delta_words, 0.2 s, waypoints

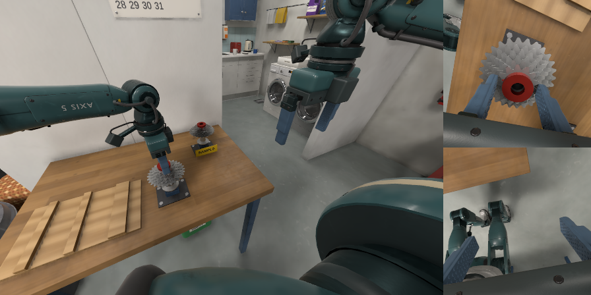R 174 167 271, 0 100 0, 91 0 42, 110. L -179 320 327, 0 100 0, -53 0 85, 52. Base. Camera 467, 0 62 79, 100 0 0

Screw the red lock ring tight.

R right 0 L up 1 tipaway 0 close 39 B500500500
